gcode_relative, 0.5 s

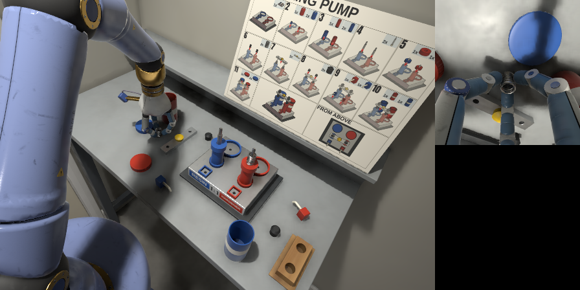R 514 203 26, 0 0 -100, 100 -4 0, 19, tips 0 -17 147, 16 9 147, -16 9 147. Base. Camera 105 -231 589, 61 32 -73, 54 -84 8

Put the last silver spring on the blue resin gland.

G91 G1 X0.0 Y0.0 Z0.0 A0.0 B0.0 C0.0 S0.4
M100 (thumb) 0.0 6.5 -3.3
M100 (index) -9.0 -5.4 -5.2
M100 (middle) 8.9 -5.5 -5.2
